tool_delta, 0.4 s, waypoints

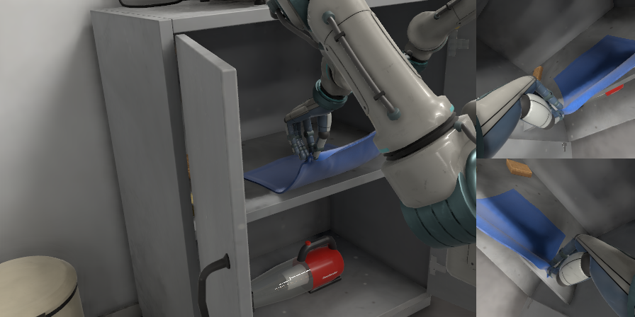R 340 367 1139, 10 99 -13, -62 16 77, 0, tips 19 44 122, 21 59 122, 4 51 125, -12 48 120, -28 51 106. L 129 367 964, 0 100 0, 62 0 -78, 0, tips 16 -40 123, 22 -54 121, 2 -51 123, -13 -47 119, -27 -50 106. Camera 492, -2 36 93, 100 7 0

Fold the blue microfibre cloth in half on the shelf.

R498519502500500500500t501528483i499489497m501488494r500500500l500500500 L502482505500500499500t504466482i498518492m502509495r500499500l500500500
